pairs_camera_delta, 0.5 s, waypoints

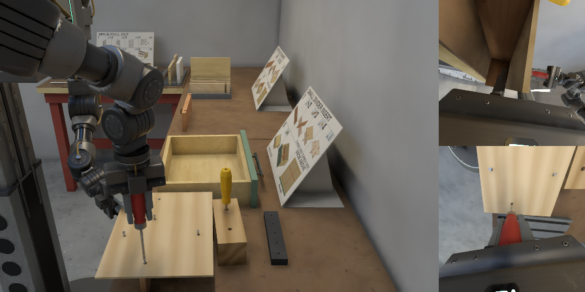R -164 143 759, 0 91 42, 95 -14 29, 27. L -245 177 995, 67 31 -68, 0 -91 -42, 22. Base. Camera 1469, 0 -91 -42

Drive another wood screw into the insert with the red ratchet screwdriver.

R: position x=-2 y=+4 z=+2 rotation rx=+0.2 ry=+64.6 rz=+30.1 grip=-27 | L: position x=+1 y=+1 z=+0 rotation rx=+0.1 ry=+0.0 rz=+0.0 | base forward=+0 left=+0 turn_left=+0.0
